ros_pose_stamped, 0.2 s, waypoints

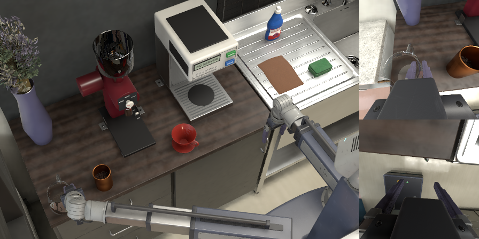R 464 -170 16, 0 0 -100, 0 -100 0, 80. L 599 691 93, 74 -4 -67, -5 -100 0, 16. Camera -374 741 1856, 49 -27 -83, -47 -88 1
right_pose: {position: {x: 0.4645, y: -0.1696, z: 0.0158}, orientation: {x: 1.000, y: 0.000, z: 0.000, w: 0.001}}
right_gripper: {position: 0.0800}
left_pose: {position: {x: 0.5989, y: 0.6908, z: 0.0926}, orientation: {x: 0.915, y: -0.022, z: 0.403, w: 0.010}}
left_gripper: {position: 0.0158}

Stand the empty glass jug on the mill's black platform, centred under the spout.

right_pose: {position: {x: 0.4644, y: -0.1697, z: 0.0158}, orientation: {x: 1.000, y: 0.000, z: 0.000, w: 0.000}}
left_pose: {position: {x: 0.5989, y: 0.6908, z: 0.0926}, orientation: {x: 0.914, y: -0.022, z: 0.404, w: 0.009}}
left_gripper: {position: 0.0000}
